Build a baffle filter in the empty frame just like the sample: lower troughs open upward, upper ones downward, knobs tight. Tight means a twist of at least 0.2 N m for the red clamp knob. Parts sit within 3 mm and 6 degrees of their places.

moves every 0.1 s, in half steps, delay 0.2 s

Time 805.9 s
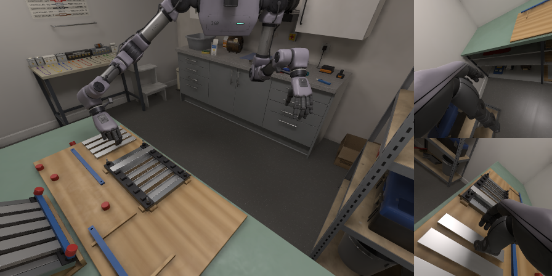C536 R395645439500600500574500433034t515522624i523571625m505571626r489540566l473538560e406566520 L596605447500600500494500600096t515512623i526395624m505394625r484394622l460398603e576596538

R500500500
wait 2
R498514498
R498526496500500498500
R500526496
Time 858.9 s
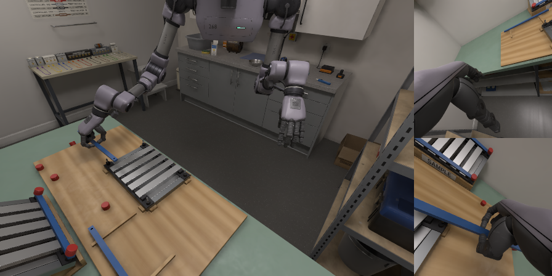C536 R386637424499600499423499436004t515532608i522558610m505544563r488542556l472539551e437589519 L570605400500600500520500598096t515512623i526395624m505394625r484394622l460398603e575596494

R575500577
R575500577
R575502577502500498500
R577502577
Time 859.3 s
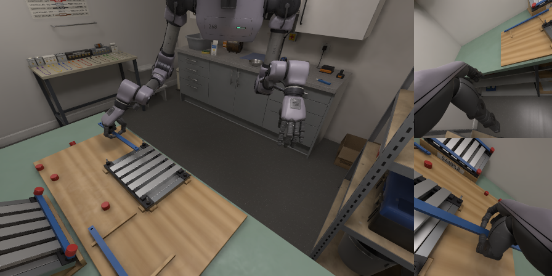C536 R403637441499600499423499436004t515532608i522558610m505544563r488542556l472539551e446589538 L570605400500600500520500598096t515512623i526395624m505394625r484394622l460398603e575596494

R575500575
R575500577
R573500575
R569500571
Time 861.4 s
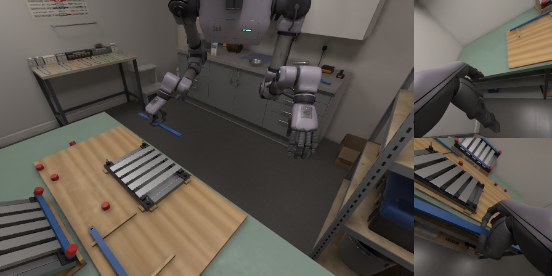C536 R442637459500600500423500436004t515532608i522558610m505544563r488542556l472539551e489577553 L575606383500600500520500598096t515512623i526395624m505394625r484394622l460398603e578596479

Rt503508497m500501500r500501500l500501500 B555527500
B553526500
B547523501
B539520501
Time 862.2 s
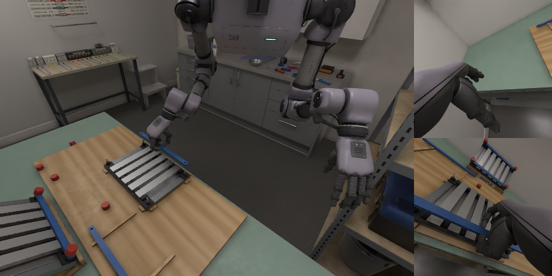C536 R454637415500600500423500436004t516532608i522558610m505545563r488543556l472540551e501577507 L587605339500600500520500598096t515512623i526395624m505394625r484394622l460398603e591596434

hold
hold
hold
hold
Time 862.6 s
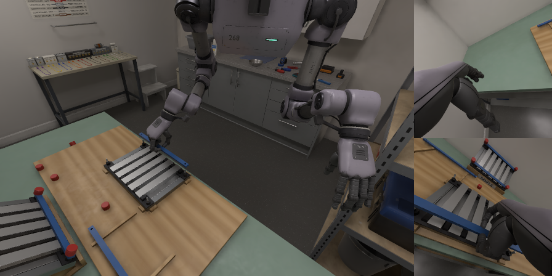C536 R453637415500600500424500436004t516532608i522558610m505545563r488543556l472540551e501577506 L587605339500600500520500598096t515512623i526395624m505394625r484394622l460398603e591596432

R500506500
R502512498
R500510498
R500504500
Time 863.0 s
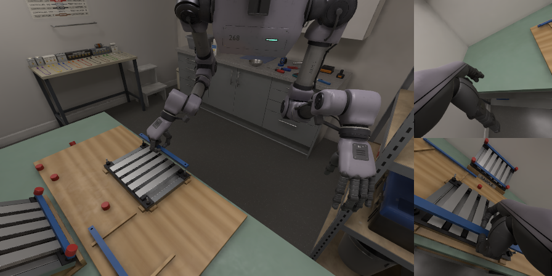C536 R453639414500600500424500436004t516532608i522558610m505545563r488543556l472540551e502577505 L587605339500600500520500598096t515512623i526395624m505394625r484394622l460398603e591596432

hold
hold
hold
R498504498500502506500
R500508498498504510500
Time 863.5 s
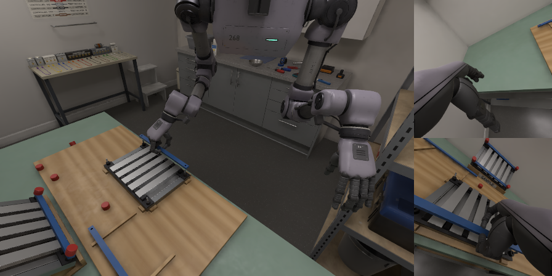C536 R454639414500600500424500436004t516532608i522558610m505545563r488543556l472540551e501577505 L587605339500600500520500598096t515512623i526395624m505394625r484394622l460398603e591596432

R502510498498504508500
R500508500
R498506500
R500504498
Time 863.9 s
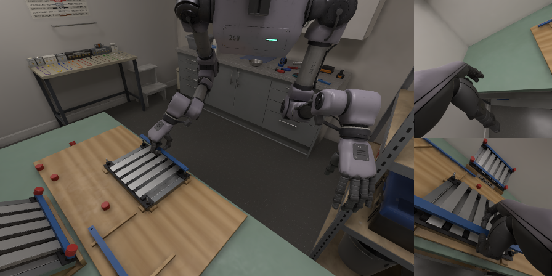C536 R453641414495600499422496437004t516532608i522558610m505545563r488543556l472540551e504578504 L587605339500600500520500598096t515512623i526395624m505394625r484394622l460398603e591596432

R502502500
R502502502
hold
R498502502
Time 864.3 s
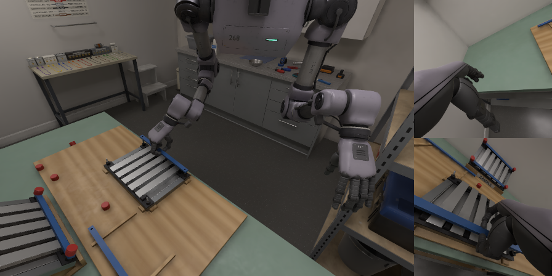C536 R453642414495600499422495437004t516532608i522558610m505545563r488543556l472540551e504578504 L587605338500600500520500598096t515512623i526395624m505394625r484394622l460398603e591596432

R498502500
R498502498
hold
R500502500
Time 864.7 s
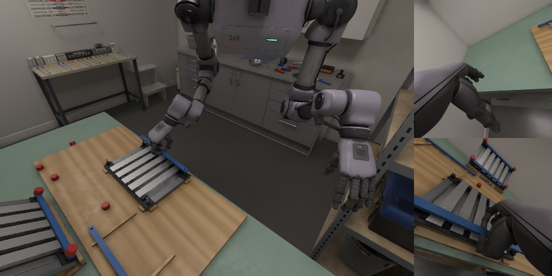C536 R453643414495600499422495437004t516532608i522558610m505545563r488543556l472540551e504578504 L587605338500600500520500598096t515512623i526395624m505394625r484394622l460398603e591596432

hold
hold
hold
R500502500
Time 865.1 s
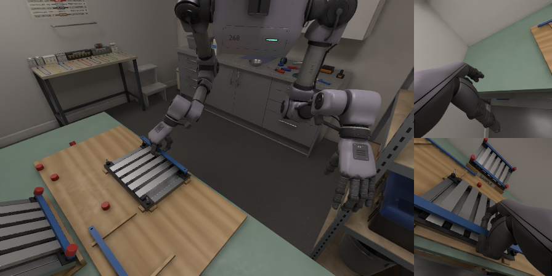C536 R453643414495600499422495437004t516532608i522558610m505545563r488543556l472540551e504578504 L587605338500600500520500598096t515512623i526395624m505394625r484394622l460398603e591596432

R500506498500498502500
R500508498
R502506498
R500504500t501507497
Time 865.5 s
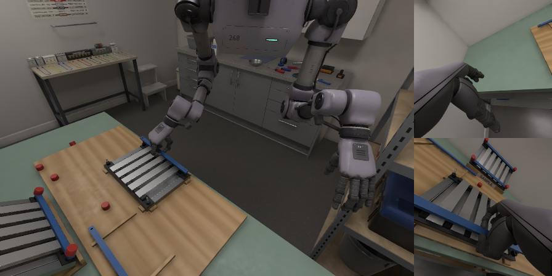C536 R453644414494600499423495437004t516532608i522558610m505545563r488543556l472540551e504578503 L587605338500600500520500598096t515512623i526395624m505394625r484394622l460398603e591596432

R496504500
R496504500
R502502500
R502502500
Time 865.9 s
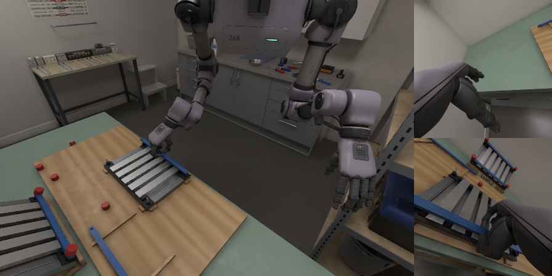C536 R453645414494600499423495437004t516532608i522558610m505545563r488543556l472540551e503578503 L587605338500600500520500598096t515512623i526395624m505394625r484394622l460398603e591596432

R500502502500500498500
R498504502498498498500
R498504500498500498500
R500506500
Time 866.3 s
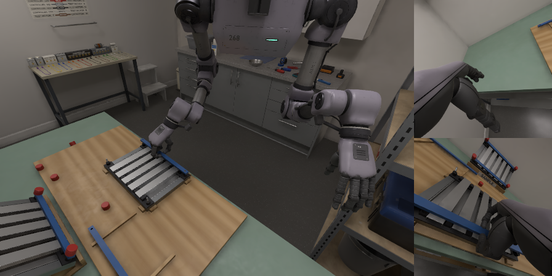C536 R453646414495600498423495436004t516532608i522558610m505545563r488543556l472540551e502578504 L587605338500600500520500598096t515512623i526395624m505394625r484394622l460398603e591596432

R500504498498500498500
R500504500
R500502502498500498500
R500502502
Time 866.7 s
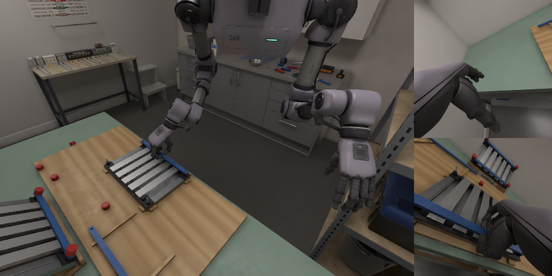C536 R453647414496600497423495437004t516532608i522558610m505545563r488543556l472540551e502578504 L587605339500600500520500598096t515512623i526395624m505394625r484394622l460398603e591596432

R498500500
R500502500
R502502500500500498500
hold
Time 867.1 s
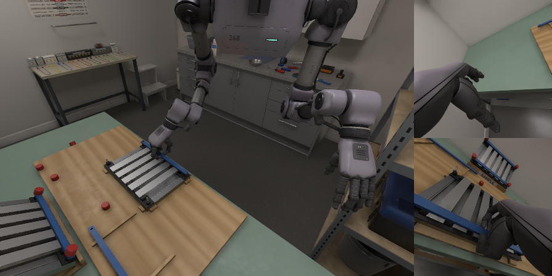C536 R453648414497600497423495437004t516532608i522558610m505545563r488543556l472540551e501578504 L587605338500600500520500598096t515512623i526395624m505394625r484394622l460398603e591596432

R498502500
R498502500498500500500
hold
hold
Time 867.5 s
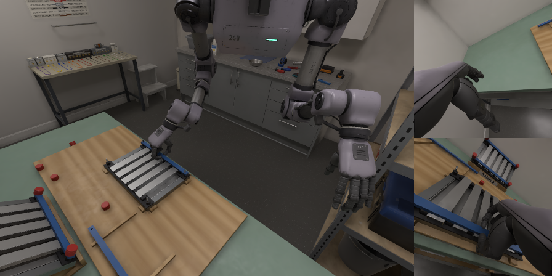C536 R453648414498600496423496437004t516532608i522558610m505545563r488543556l472540551e500578504 L587605338500600500520500598096t515512623i526395624m505394625r484394622l460398603e591596432

hold
Rt501504499i500496498
Rt501500500i500499500
Rt500499500i500501500
hold
Rt500499499i500501499
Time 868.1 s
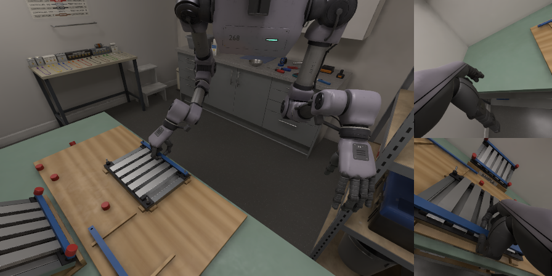C536 R453648414498600496423496437006t516531608i522559610m505545563r488543556l472540551e500578504 L587605338500600500520500598096t515512623i526395624m505394625r484394622l460398603e591596432

Ri500501500
Rt500495501i501505500m500500501
Rt500494501i501508500m500499505r500498505l500499504
Rm500500506r500497506
Rt500499500i500503500m500500506r500498507l500499505
Rm500499505r500500505l500499504
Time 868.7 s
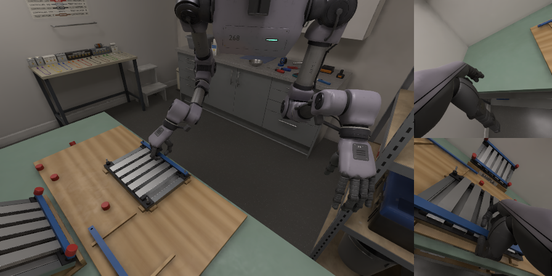C536 R453648414498600496423496437013t516526609i522564610m505545565r488542557l472540552e500578505 L587605338500600500520500598096t515512623i526395624m505394625r484394622l460398603e591596432

Rm500499504r500500504l500499504
R500490500m500499503
R500472500m500500502
R500458490
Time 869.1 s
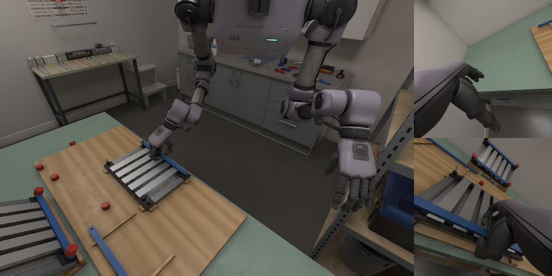C536 R453648414498600496423496437015t516525609i523567610m505544572r489540565l473538559e501578505 L587605338500600500520500598096t515512623i526395624m505394625r484394622l460398603e591596432

R496450472
R492458444502500500500
R487478416
R485494398
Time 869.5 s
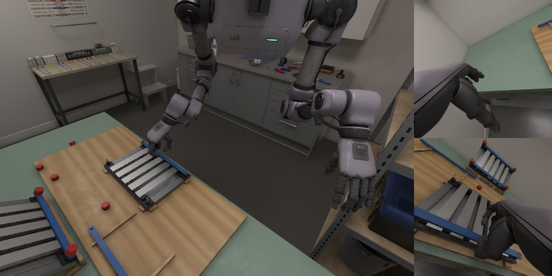C536 R452639410498600496423496437015t516525609i523567610m505544574r489540566l473538559e502581500 L587605339500600500520500598096t515512623i526395624m505394625r484394622l460398603e591596432

R485500396
R485500398502498500500
R485500396
R483498396500500498500
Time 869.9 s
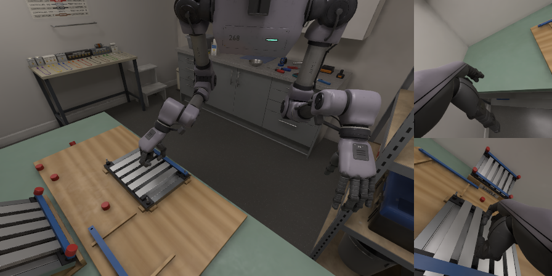C536 R449637388498600497423496437015t516525609i523567610m505544574r489540566l473538559e499591478 L587605339500600500520500598096t515512623i526395624m505394625r484394622l460398603e591596432

R483498398500500498500
R483498398
R485498394502500500500
R485500396
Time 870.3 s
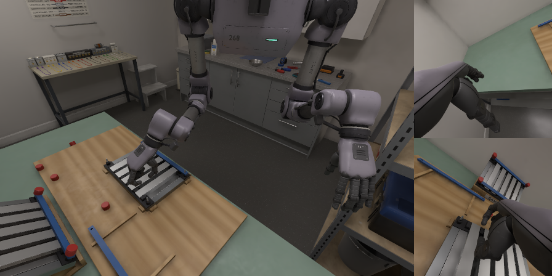C536 R446637366499600498423498436015t516525609i523567610m505544574r489540566l473538559e494596456 L587605339500600500520500598096t515512623i526395624m505394625r484394622l460398603e591596432

R485500396
R485498398
R485498396500500500500
R485498398
